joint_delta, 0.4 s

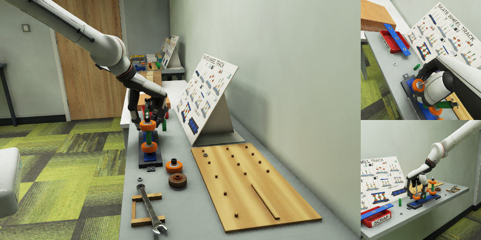R joints 3 5 122 16 24 -38, 602 26 865, -3 -1 -100, 98 19 -3, 40, tips 21 36 177, 34 97 178, 9 97 178, -14 61 79, -31 59 72. Torso joints 406. Base. Camera 313 -785 1192, 43 83 -35, 88 -47 -2

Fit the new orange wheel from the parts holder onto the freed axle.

R500509509527479483485t502514497i499494499m499491497r500500500l501500500 B500500500
